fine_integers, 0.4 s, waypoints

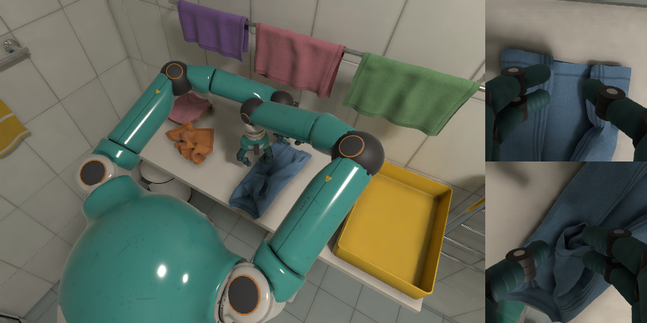R 443 9 940, 6 0 -100, 67 -74 4, 26, tips 0 -22 145, 12 21 147, -12 21 147. L 606 -35 927, 35 -7 -94, 6 -99 9, 25, tips 0 22 146, 12 -21 147, -12 -21 146. Base. Camera -22 -296 1667, 48 37 -79, 59 -81 -2
44312,910,94040,29092,11319,888,2594,0,-2220,14534,1152,2077,14680,-1151,2091,14687,60649,-3523,92688,30100,1087,5365,2515,0,2174,14570,1151,-2050,14665,-1151,-2053,14639,0,0,0

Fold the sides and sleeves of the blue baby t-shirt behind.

44148,849,94546,29033,11499,877,2645,0,-2248,14531,1151,2105,14676,-1152,2119,14682,60589,-3507,93097,30116,1082,5337,2570,0,2102,14565,1152,-2071,14660,-1151,-2109,14637,1,-3,0
